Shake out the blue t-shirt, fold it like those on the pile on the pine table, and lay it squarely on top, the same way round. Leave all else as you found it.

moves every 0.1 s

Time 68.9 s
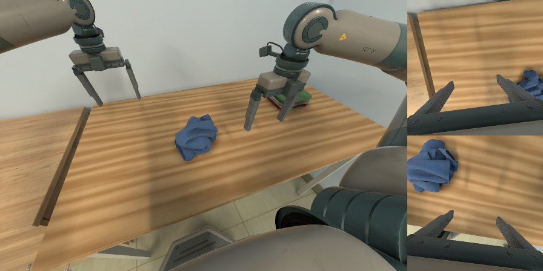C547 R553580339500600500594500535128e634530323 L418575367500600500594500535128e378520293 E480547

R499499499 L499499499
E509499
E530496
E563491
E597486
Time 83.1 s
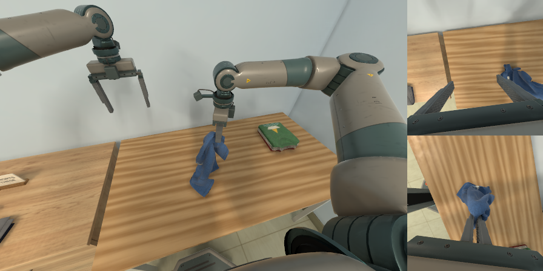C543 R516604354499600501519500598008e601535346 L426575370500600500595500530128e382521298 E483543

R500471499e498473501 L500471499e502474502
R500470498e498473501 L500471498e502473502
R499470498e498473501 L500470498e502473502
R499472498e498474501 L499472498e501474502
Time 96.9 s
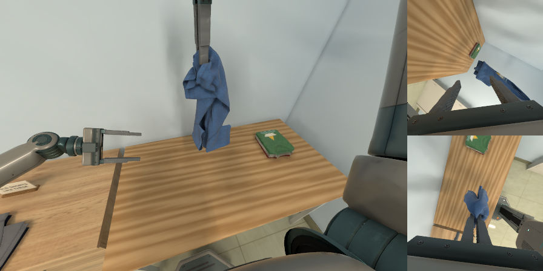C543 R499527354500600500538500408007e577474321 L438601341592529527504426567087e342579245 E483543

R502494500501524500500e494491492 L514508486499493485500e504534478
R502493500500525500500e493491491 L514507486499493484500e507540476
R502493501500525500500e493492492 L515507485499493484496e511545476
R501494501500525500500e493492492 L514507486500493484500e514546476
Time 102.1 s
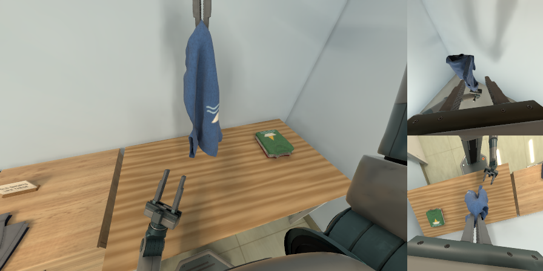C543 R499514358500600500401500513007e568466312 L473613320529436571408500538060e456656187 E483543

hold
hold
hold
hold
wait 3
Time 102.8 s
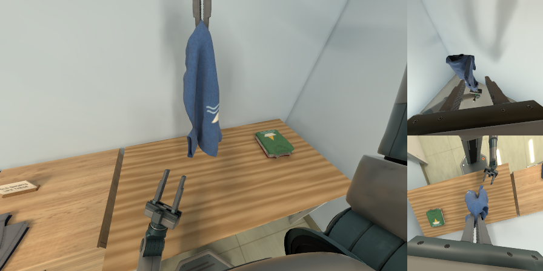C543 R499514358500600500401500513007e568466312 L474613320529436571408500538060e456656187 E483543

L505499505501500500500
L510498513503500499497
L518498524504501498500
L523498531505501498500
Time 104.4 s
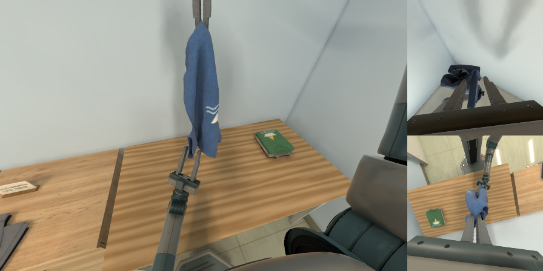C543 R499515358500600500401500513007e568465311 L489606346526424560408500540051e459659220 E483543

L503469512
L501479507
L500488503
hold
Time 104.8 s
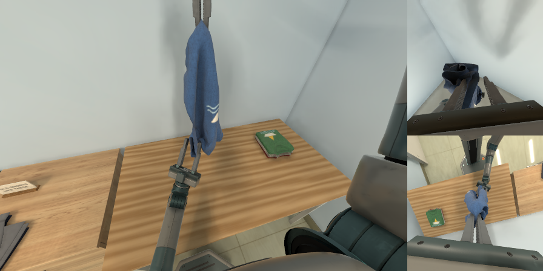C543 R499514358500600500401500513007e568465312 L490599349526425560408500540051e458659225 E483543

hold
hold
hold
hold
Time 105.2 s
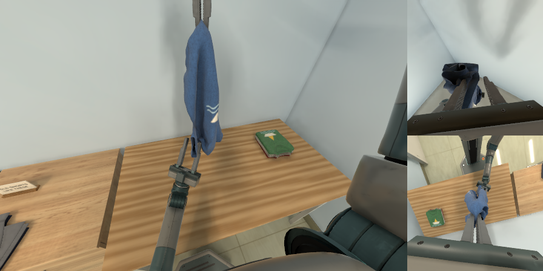C543 R499514358500600500401500513007e568465312 L490599349526425560408500540051e458659225 E483543

hold
hold
L499499498
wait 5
L499499499500500500482
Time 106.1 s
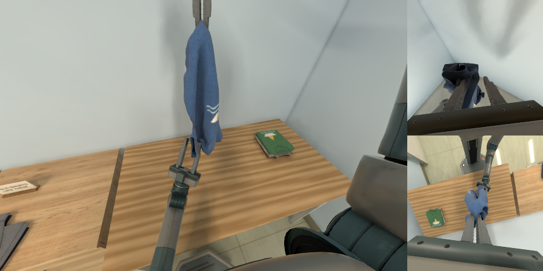C543 R499514358500600500401500513007e568465312 L490599349526425560408500540051e458659225 E483543

L500498500500500500462
L500497500
L500497500
hold
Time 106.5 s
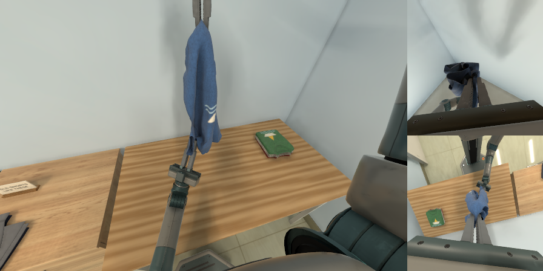C543 R499514358500600500401500513007e568465312 L490598350526425560408500540013e458659225 E483543

hold
hold
hold
hold
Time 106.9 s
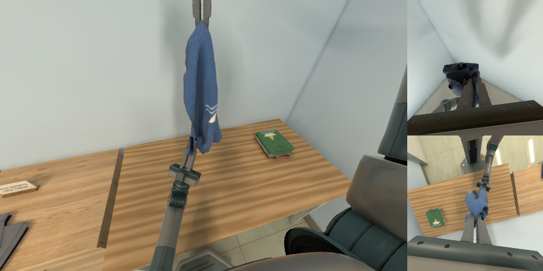C543 R499514358500600500401500513007e568465312 L490598350526425560408500540013e458659226 E483543

hold
hold
hold
hold
hold
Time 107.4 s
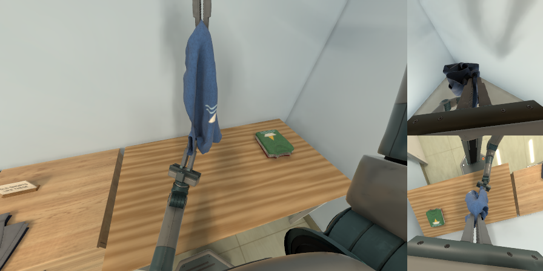C543 R499514358500600500401500513007e568465312 L490598350526425560408500540013e458659226 E483543

hold
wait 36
L499499499500500500494
L499499499500500500494
L499499498500500500495
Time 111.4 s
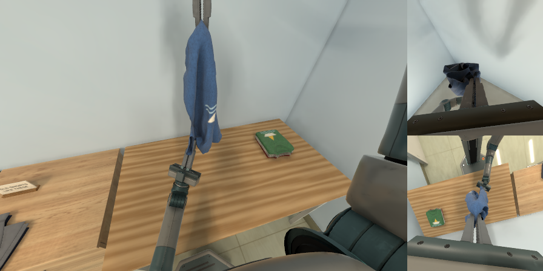C543 R499514358500600500401500513007e568465312 L490598350526425560408500540005e458659226 E483543

L500499498
hold
hold
hold
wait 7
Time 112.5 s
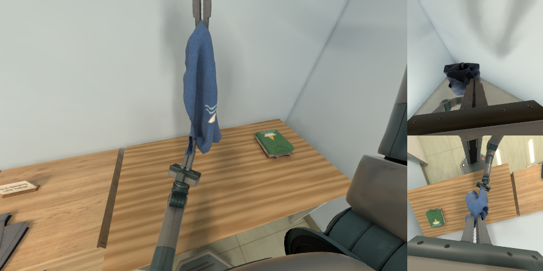C543 R499514358500600500401500513007e568465312 L490598350527425560408500540003e458659225 E483543

R503500499500499500500 L497497498504501502500
R507501501500496500500 L496495497507501504500e492500513
R513504504500493500500 L493493496513502508500e487499521
R517507507500491500500 L492491495516503511500e486498526
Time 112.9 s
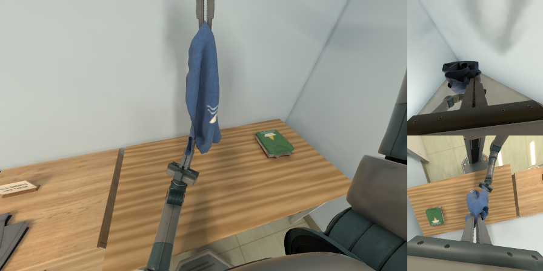C543 R502515359500600500400500508007e570466312 L489597349531421553409491541003e456659228 E483543

R520509508500489500500 L491489494519503513500e484496532
R521510508500489500500 L491488493520503513500e485495534
R520511507500488500500 L491487492520503513500e485494536
R520512507500488500500 L491487492520503513500e480493537
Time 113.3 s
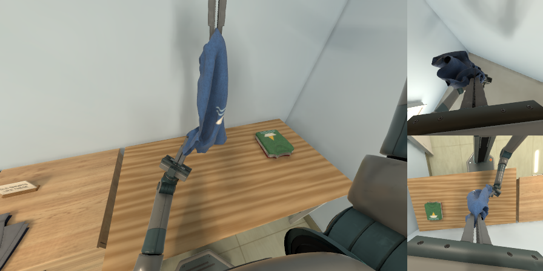C543 R508519361500600500400500497007e577469314 L486594347543418537413472540003e451658238 E483543

R519513507500488500500 L491487492520503514500
R518515506500488499500 L490487492521503514500
R517516506500489499500 L490487493521503514500
R517516506500488500500 L490487493521504514500
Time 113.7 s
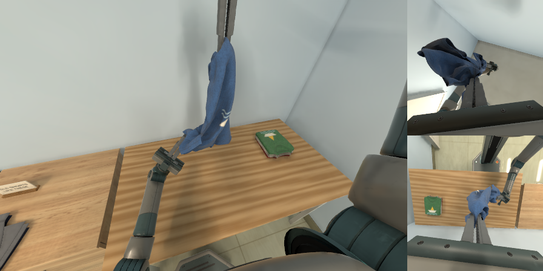C543 R515524365500600500402500482007e583473317 L483590345558420513421448532003e442655250 E483543

R517516506500488500500 L490487492520503514500
R517517505500488501500 L490487492520503514500
R516518504500487502500 L489486492520503513500
R515520504500487505500 L488486492520503513500
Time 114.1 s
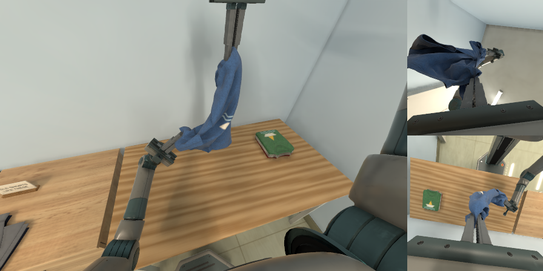C543 R520530367499600500405499468007e590478319 L480586343570429494431430521003e431650262 E483543

R515522505500486506500 L487486492520503514500
R515524505500486507500 L487485492520502514500
R515525505499485507500 L486484492520502514500
R515527504499485507500e527526507 L486483492520502514500
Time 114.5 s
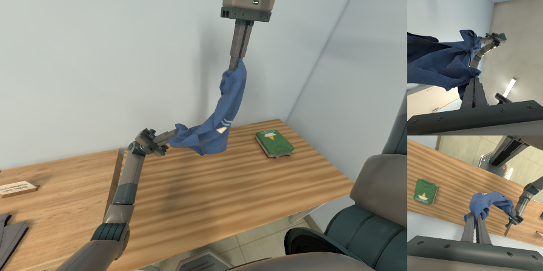C543 R525539369491600499412491454007e599486322 L476581341580444478444417506003e421642272 E483543

R514529504499485508500 L486483493520503514500
R513529503500485508500 L486483493521503514500
R511530503500486508500 L487483493521503514500e468463531
R510530502500486507500 L488482494520503514500e468461529
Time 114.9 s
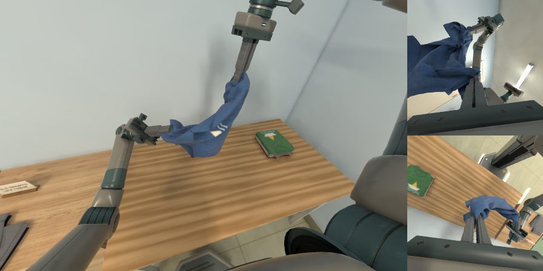C543 R530549371483598496422484440007e609495323 L471576339586464465458410487003e412632282 E483543

R507530501500486507500 L490482495520503514500
R504530499500485507500 L492482496520502514500
R502530498501486508500 L495482497520502514500
R500530498501487510500 L497482498520502514500
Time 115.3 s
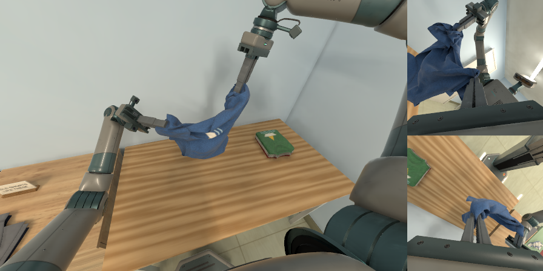C543 R532558371477597493433479429007e615504325 L469571338589484458470410470003e404620291 E483543

R498530497502488511500 L498481498519502515500
R497531496502488511500e517528502 L499481499519502515500e481453523
R497532495502488511500e517527501 L498480499519501516500e475449520
R497532494502488511500 L498480499519501516500e472444518
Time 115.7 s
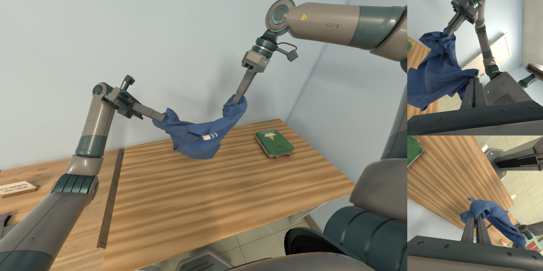C543 R531570370465593491448472419007e622513325 L469564339588512455486415449003e398605298 E483543

R497532494502488512500 L497479499519501515500e472443515
R498531493503488512500 L497479500519501515500e475441514
R499529493503488512500 L497479501519501515500e477439512
R499527492503488512500 L497478501519501516500e479437509
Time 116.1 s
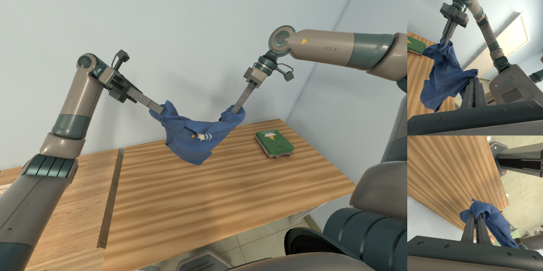C543 R531580369454588488463469412007e628523324 L469558339583536458499426432003e389587303 E483543

R499525492502488512500 L496478501519501516500e482437507
R498522492503489512503 L495478502519501515500e485438505
R498519492506492513500 L496478502519501516500e490440504
R498515493509495514510 L497478503518500516500e492440502
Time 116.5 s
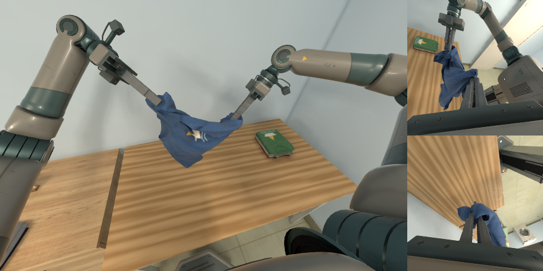C543 R530588367444582486478469408020e633531322 L468551340574558467509443418003e384566304 E483543

R499513493512498516500 L499478504518499517500e496440501
R500511492513500517512e527528473 L501477504517498517500e496438499
R501510492514500518500 L503477506517498518500e502440498
R502509491514501518511 L504476506517498518500e506441498
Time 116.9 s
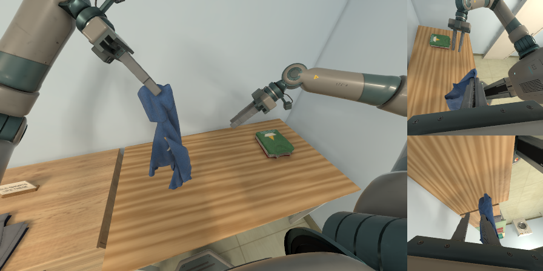C543 R530591365431572495484477404032e642541314 L468545342563575479519460410003e382546304 E483543

R503508490514501518500 L506477508517498518500e512444499
R503506488514501518511 L507476509517498517500e514445497
R504503487514501518500 L509475509517498517500e517446496
R505501487514501518505 L509475508517498517500e518447494
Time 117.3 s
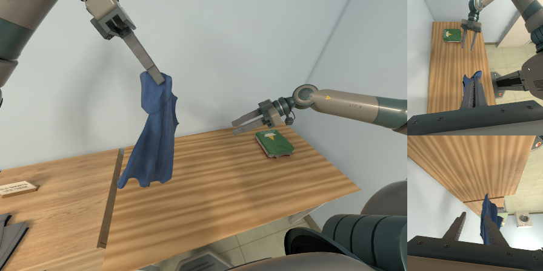C543 R531594362417555507486491401059e650549302 L471537346545589498527484405003e386528304 E483543

R505500489512501515500 L508479507515498515500e518456495
R504499491509501512500 L505483505512499511500e514468496
R501499494506500507500 L502490503507499506500
hold
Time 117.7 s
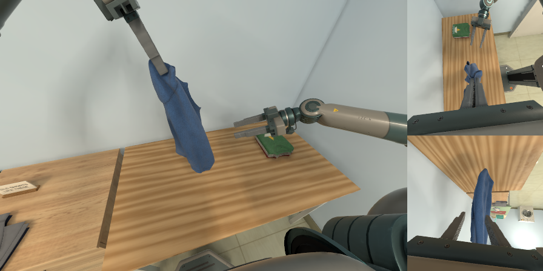C543 R532595360410542512486500401059e654554293 L473532348533594510529500404003e390516303 E483543

hold
R499499499
hold
hold
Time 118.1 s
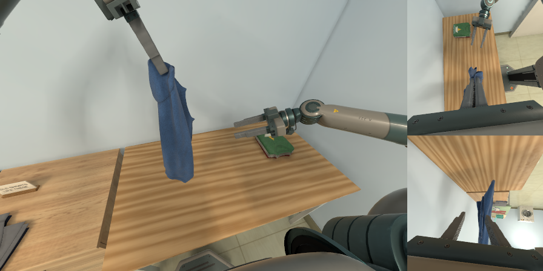C543 R533595360410542512486500401059e654554293 L473532348533594510530500405003e391515302 E483543

hold
hold
L499499497
hold
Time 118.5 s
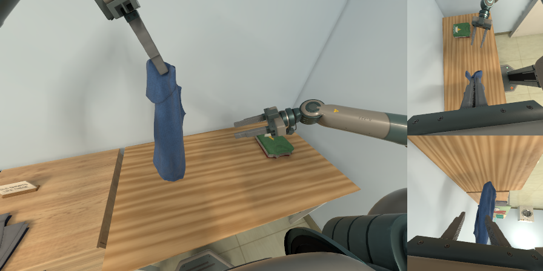C543 R533595360410542512486500401059e654554293 L473532348533594510530500405003e391515302 E483543

hold
hold
hold
hold
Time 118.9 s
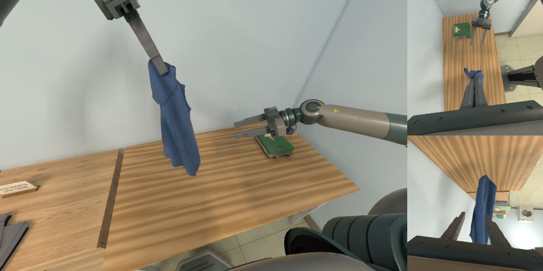C543 R533595360410542512486500401059e654554293 L473532348533594510530500405003e391515302 E483543

hold
hold
hold
hold
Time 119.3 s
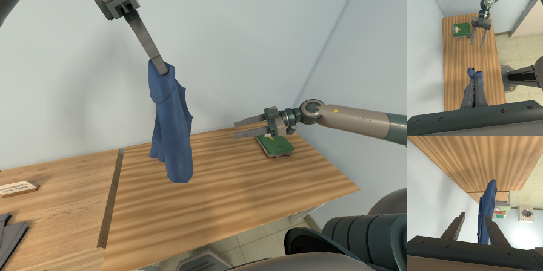C543 R533595360410542512486500401059e654554293 L473532348533594510530500405003e391515302 E483543

hold
hold
hold
hold
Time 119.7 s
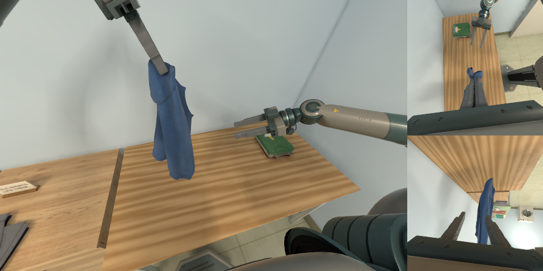C543 R533595360410542512486500401059e654554293 L473532348533594510530500405003e391515302 E483543

hold
hold
hold
hold
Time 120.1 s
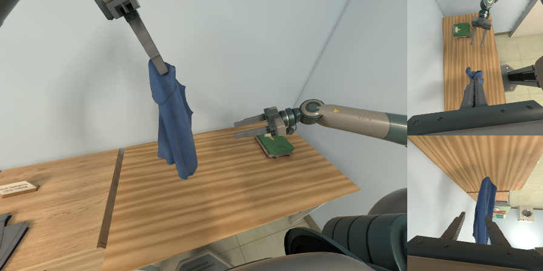C543 R533595360410542512486500401059e654554293 L473532348533594510530500405003e391515302 E483543

hold
hold
hold
hold
